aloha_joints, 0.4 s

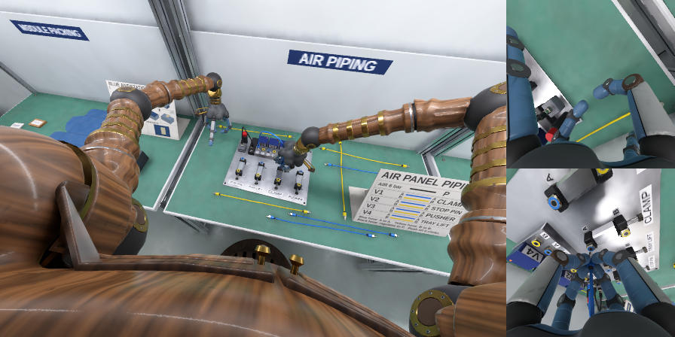R joints 26 95 -128 110 68 -36 -10, 610 -9 103, 14 28 -95, -26 94 23, 9, tips 0 -15 177, 16 0 178, 0 14 176, -14 0 177. L joints 42 76 -105 59 93 -86 -65, 731 395 91, -29 -3 -96, -10 99 0, 20, tips 0 20 163, 144 0 160, 0 -20 163, -144 0 160. Torso joints 443. Base. Camera 104 19 871, 49 13 -86, 25 -97 0
[0.728, 1.334, -1.827, 1.038, 1.617, -1.500, -1.141, 0.10, 0.000, 0.020, 0.163, 0.144, 0.000, 0.160, 0.000, -0.020, 0.163, -0.144, 0.000, 0.160, 0.454, 1.651, -2.237, 1.916, 1.187, -0.634, -0.173, 0.05, 0.000, -0.015, 0.177, 0.016, 0.000, 0.178, 0.000, 0.014, 0.176, -0.014, 0.000, 0.177, 0.443, 0.000, 0.000, 0.000]

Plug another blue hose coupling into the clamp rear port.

[0.729, 1.334, -1.827, 1.039, 1.617, -1.500, -1.141, 0.11, 0.000, 0.020, 0.163, 0.146, 0.000, 0.157, 0.000, -0.020, 0.163, -0.146, 0.000, 0.157, 0.442, 1.625, -2.247, 1.896, 1.164, -0.641, -0.164, 0.00, 0.000, 0.010, 0.161, -0.021, 0.000, 0.150, 0.000, -0.020, 0.150, 0.021, 0.000, 0.150, 0.443, 0.000, 0.000, 0.000]
